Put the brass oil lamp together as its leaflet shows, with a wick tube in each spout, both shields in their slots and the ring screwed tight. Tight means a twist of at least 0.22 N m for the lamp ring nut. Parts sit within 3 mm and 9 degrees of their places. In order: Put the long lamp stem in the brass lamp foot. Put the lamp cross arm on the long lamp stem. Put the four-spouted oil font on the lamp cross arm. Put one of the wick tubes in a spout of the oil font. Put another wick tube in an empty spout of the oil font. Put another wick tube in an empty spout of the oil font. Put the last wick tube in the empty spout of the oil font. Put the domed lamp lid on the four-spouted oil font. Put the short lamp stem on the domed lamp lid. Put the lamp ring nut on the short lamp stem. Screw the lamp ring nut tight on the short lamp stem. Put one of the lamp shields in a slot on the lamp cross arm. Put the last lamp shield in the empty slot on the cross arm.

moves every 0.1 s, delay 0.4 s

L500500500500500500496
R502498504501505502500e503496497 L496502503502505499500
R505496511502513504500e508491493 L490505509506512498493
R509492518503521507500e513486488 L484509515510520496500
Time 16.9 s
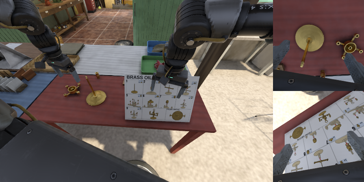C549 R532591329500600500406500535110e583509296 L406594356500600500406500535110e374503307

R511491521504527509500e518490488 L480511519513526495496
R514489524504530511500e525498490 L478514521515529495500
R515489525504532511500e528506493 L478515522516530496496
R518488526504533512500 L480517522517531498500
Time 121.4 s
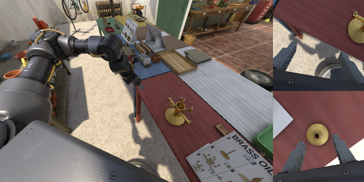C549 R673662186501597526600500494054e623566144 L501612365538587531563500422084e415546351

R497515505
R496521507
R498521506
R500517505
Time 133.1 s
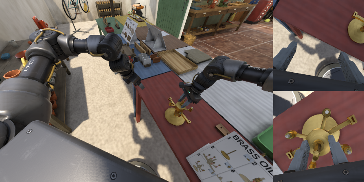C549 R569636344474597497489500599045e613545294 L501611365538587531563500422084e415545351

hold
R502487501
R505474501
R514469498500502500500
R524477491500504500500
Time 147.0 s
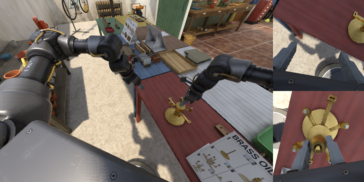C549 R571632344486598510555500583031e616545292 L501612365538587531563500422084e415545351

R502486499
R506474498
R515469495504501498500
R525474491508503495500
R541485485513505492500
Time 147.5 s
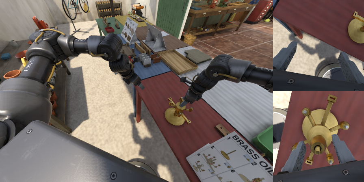C549 R571632344486598509555500583053e616545292 L501612365538587531563500422084e415545351

R553495481516506492503
R560503475514505495500
R560508472509504500496
R557513469503503504500
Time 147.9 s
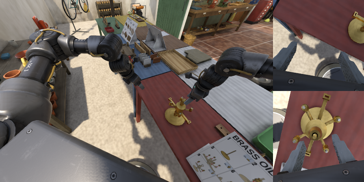C549 R574623343487598513556497583053e622539287 L501612365538587531562500422084e415545351

R554517466499502507491e535514441
R552517464496501509500e528512444
R552515464496501509500e523510446
R551514463496501507500
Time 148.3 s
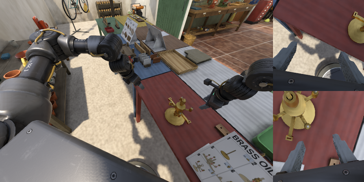C549 R597622334496595532561477576056e639540269 L501612365538587531562500422084e414545351

R549515461496501505500
R548517458495501503495
R548517455496501502492
R547515453496503500500
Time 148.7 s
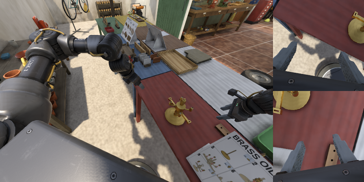C549 R618628321487595529565486575056e650545247 L501611365538587531563500422084e415545351

R546513450497504498500
R544512450497507495500
R542513448496509494497
R540516447494512494507
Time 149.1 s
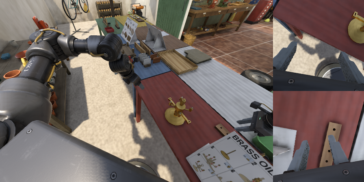C549 R637634305482595524566493575039e655549230 L501611365538587531562500422084e415545351

R538519446492514495500
R536521445489516496500
R533520444488517496500
R529519447488517497500e500501490
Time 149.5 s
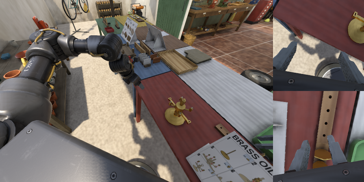C549 R654639286489597522572493569036e656551214 L501611365538587531562500422084e414545351

R525518454489516498500
R516512471492510499500
hold
R501500499499501500500
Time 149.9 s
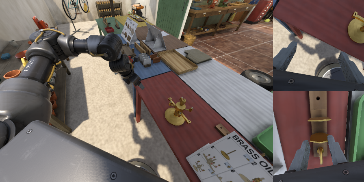C549 R667646268497599512582496557036e656553204 L501611365538587531562500422084e415545351

hold
hold
R500511499
R501522499
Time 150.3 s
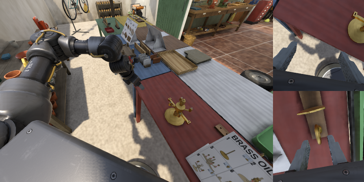C549 R675653252500600500591500541036e656555203 L501612365538587531562500422084e414546351

R500528499
R500524500
R499519500
R499515499
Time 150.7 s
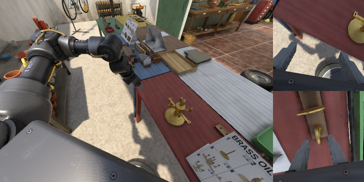C549 R675654252500600500591500541036e656555203 L501612365538587531562500422084e415546351

R499512499
R499511499
R500507501
hold
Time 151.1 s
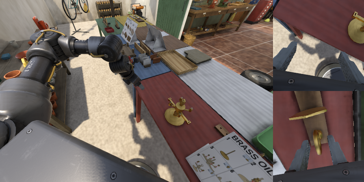C549 R675663252499600500591501541036e656558207 L501612365538587531563500422084e414546351

hold
R500499499500500500464
hold
hold
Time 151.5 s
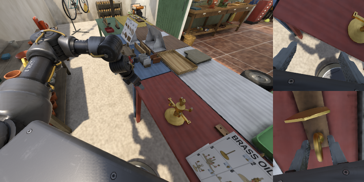C549 R675668252500600500591501541036e656560208 L501612365538587531563500422084e415546351

hold
hold
hold
hold
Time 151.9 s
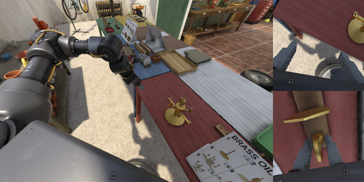C549 R675668252500600500591501541021e656560208 L501612365538587531563500422084e415546351

hold
R500494500
R500487501
R499479502500499500500
R497473503500498500500
R492467507500495500500
R486463513500493500500
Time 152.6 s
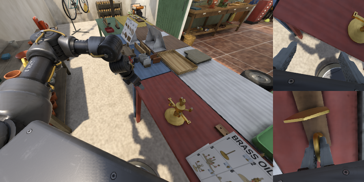C549 R675667252500600500591501541008e656559208 L501612365538587531563500422084e415546351

R479459520500490500500
R473456525500489500500
R469455528500487500500e501484513 Le500500499
R468455529499485500500
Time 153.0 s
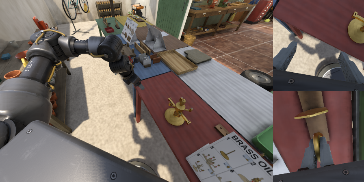C549 R674658253500600500590500544008e656556205 L501612365538587531563500422084e415546351

R467456529499484500500e500477524
R467458529499483500500e499472527
R468457529500482501500e497466527
R469455529500481501500e495461529
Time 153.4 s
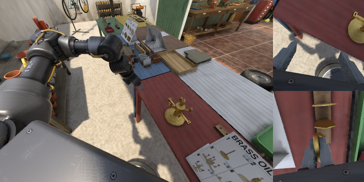C549 R665642262500600500583500556008e656552205 L501612365538587531563500422084e414546351

R468455528500481501500e492459530
R467456529500481500500e489456531
R466457529499480500500e486459532
R466458531499480500500e482458533
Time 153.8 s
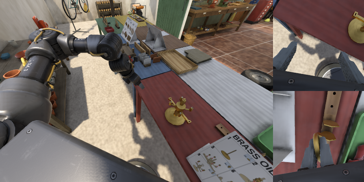C549 R652623273501600500568500573008e656540215 L501611365538587531563500422084e415545351

R464462532500480501500e479459533
R462465533500480501500
R460473534500479500500
R458482536500480500500
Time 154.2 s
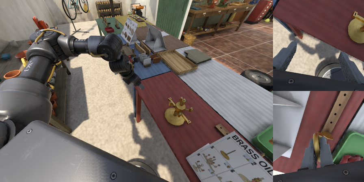C549 R640607284500600500547500588008e652525226 L501612365538587531563500422084e415545351

R456493539500480500500
R456502540500481501500
R457511540500481501500e473497547
R459516539501482500500
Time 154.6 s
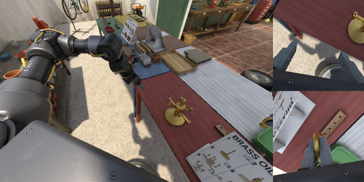C549 R626594296500600500522500598008e644511240 L501612365538587531563500422084e415545351

R458518538501483500500
R456519538501483500500
R456520539500484500500
R457520539500486500500
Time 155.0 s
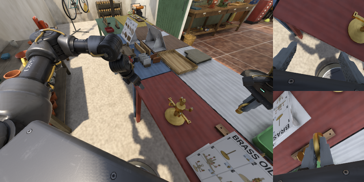C549 R609594311500600499496501600008e633507257 L501612365538587531563500422084e415545351

R459519537500488501500
R462520533501489501500
R470522526501491500500
R478523519501493500500
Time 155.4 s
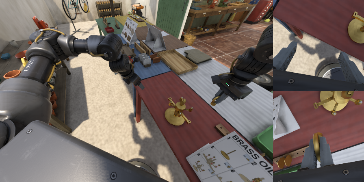C549 R592601326501600499473501596008e621510276 L501611365538587531563500422084e415545351

R487516510
R495507504
hold
hold
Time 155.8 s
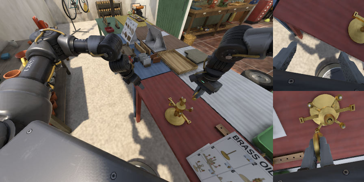C549 R577609339500600499459501591008e607516289 L501612365538587531563500422084e415545351

hold
hold
hold
R498500501
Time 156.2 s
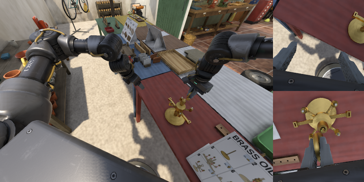C549 R574613342500600499456501590008e604519293 L501612365538587531562500422084e415545351

R496500502
R494500503
R494500504
R494500504501500500500
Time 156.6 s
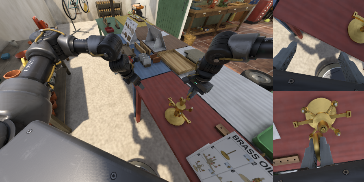C549 R574613342500600499456500590008e604519293 L501612365538587531563500422084e415545351

R495501504
R497502503
R499504501
R500505500
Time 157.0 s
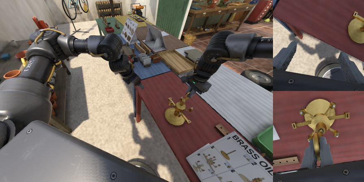C549 R572614343500600499456500590008e602520294 L501611365538587531563500422084e415545351

R500505499
R500505500
R500505500
R500505500
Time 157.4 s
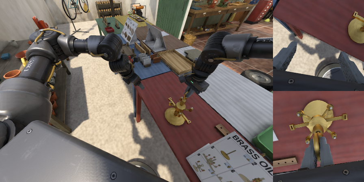C549 R571614344500600500456500590008e601520295 L501611365538587531563500422084e415545351

R500506500
R500506500
R500505500
R500503501
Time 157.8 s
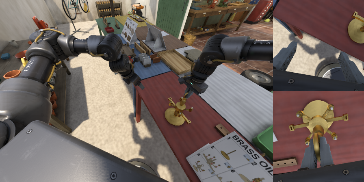C549 R571616344500600500456500590008e601522295 L501611365538587531563500422084e415545351

hold
hold
R500503501500522500500
R500503501500544500500
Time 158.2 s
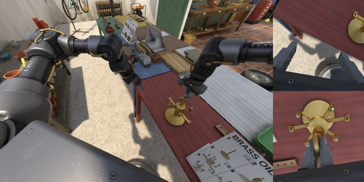C549 R571618344500600500456500590008e601523296 L501611365538587531563500422084e415545351

R500503501501559500500
R500503501501561500500
R500503501501562500500
R499503501501561500500e502507501
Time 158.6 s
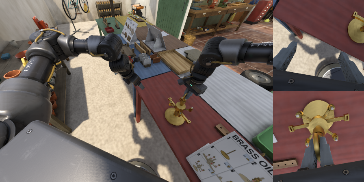C549 R571618344500600500463500593008e601524296 L501611365538587531563500422084e415545351

R499503501501561501500e500503501
R500503501501561501500e499499500
R500503501501561500500e500502500
R500504501500561500500e499501501
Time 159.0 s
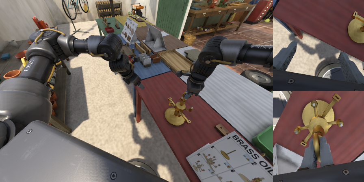C549 R571618344500600500540500592008e604529296 L501611365538587531563500422084e415545351

R500503502500562500500e500503501
R500503502500562500500e499501501
R500503502500562500500e501504501
R500503502500561500500e500501500
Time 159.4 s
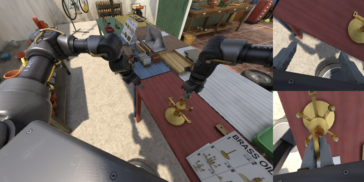C549 R571618344500600500593500536008e604528296 L501611365538587531563500422084e415545351

R500503502501561500500e501503500
R500503501501562500500e499500500
R500503502500562500500e501502500
R500503502500562501500e499499500
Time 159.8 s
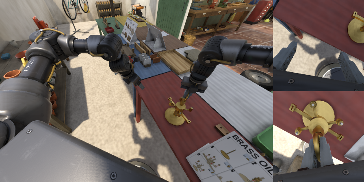C549 R571618344500600501594500466008e604529297 L501611365538587531563500422084e415545352

R500503502501561501500e501503501
R500503502501561500500e500500500
R500503501501561501500e502503500
R500503501501561501500e500500500
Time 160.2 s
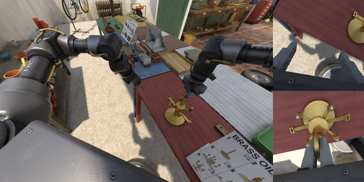C549 R571618344500600501531500405008e604529296 L501611365538587531563500422084e415545351

R500503501501561501500e501503500
R500503501501561500500e500500501
R500503501501562500500e501504501
R500503501500558500500e502507501
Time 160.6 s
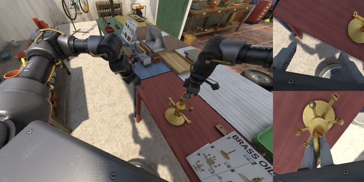C549 R571618344501600500461501408008e604529297 L501611365538587531562500422084e415545351

R500503501500539500500e502508501
R500503501500518500500
hold
hold
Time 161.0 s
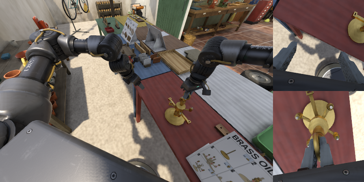C549 R571619344501600500404501473008e604529296 L501612365538587531562500422084e415545351

hold
R500500501
hold
hold
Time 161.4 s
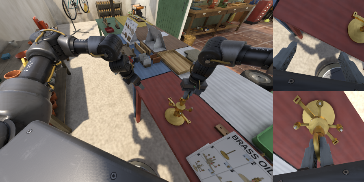C549 R571619344500600500400500508008e604531297 L501612365538587531562500422084e415546351

hold
R500500500
hold
hold
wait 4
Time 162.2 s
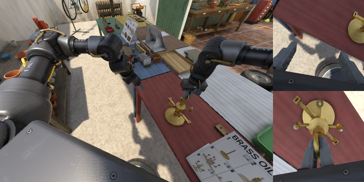C549 R571619344500600500400500508008e604531296 L501612365538587531563500422084e415546351

hold
R500501500500477500540
R500503501500454500540
R500503501500440500540e494489500
R500502501500439499540e493486500
R500499500500438499535e493485499
R500499499500438500500e493486499
R500499499500439500500
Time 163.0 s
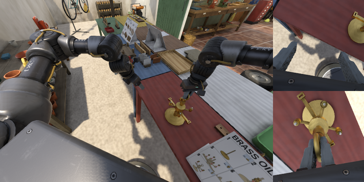C549 R571619344500600500402500481017e604530296 L501612365538587531563500422084e415546351

R500499500500438500500
R500500500500438500500
R500500500500438500491e496493500
R500500500500438500500e497495500
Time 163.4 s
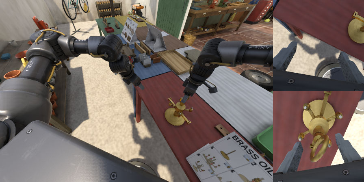C549 R571620344501600500438501421066e601525296 L501612365538587531562500422084e415546351

R500500500500446500460e501500500
R501500500500484500460e504506500
R500500500501527500460
R500500500501555500469
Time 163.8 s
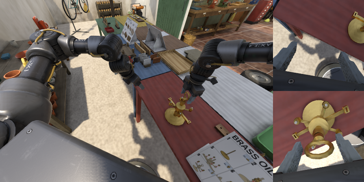C549 R571620344500600500526500403067e599521296 L501612365538587531563500422084e415546351

R500500501500562500500
R500501501500562500500
R500500501501562501500e507512500
R500500501501562501500e506511500
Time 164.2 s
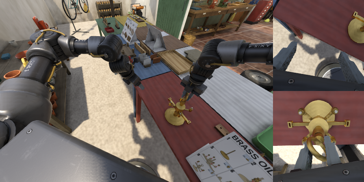C549 R571620344500600500552500414017e600522296 L501612365538587531563500422084e415546351

R500500501501563500500e503506500
R500501502501562500500e502505500
R500501502501562500500e501500500
R500500501501562500500e502501499
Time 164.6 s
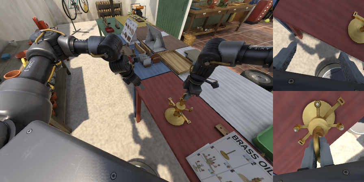C549 R571620344501600500483500401008e603528296 L501612365538587531563500422084e415546351

R501500501501558500500e504503499
R501500501501539500500
hold
hold
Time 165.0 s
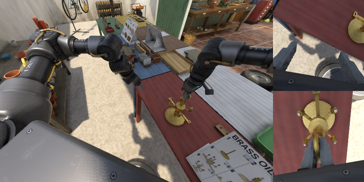C549 R571620344501600500411500455008e603530297 L501612365538587531563500422084e415546351

R501500501501500500500
hold
R501500501501488500540
R501500501501466500540
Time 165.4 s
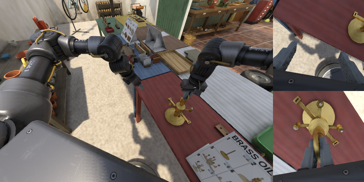C549 R571620344500600499400500508008e604531297 L501612365538587531562500422084e415546351

R500500501501447500540
R500501501501438500540e494486499
R499500500501438500538e492484499
R500499499500439499500
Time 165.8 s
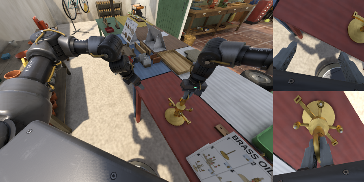C549 R571620344500600499400500499008e604531297 L501612365538587531563500422084e415546351

R500499499500439499500
R500500499500438500500
R500500500500438500500
R500500500500439500500
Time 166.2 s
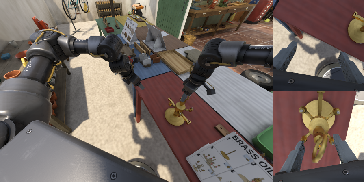C549 R571620344500600501431501428065e602526296 L501612365538587531563500422084e415546351

R500500500500439499491e497495500
R500500500500439500500e500499500
R499500500500462500460e502502500
R501500500500506500460e504506500
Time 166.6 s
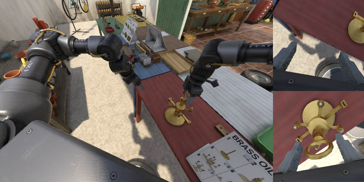C549 R571620344500600501506501400067e600522296 L501612365538587531563500422084e415545351

R501500500500543500460e507511500
R500500500501560500464e509514500
R500500500500563500500e508514501
R500501500500562500500e507513501
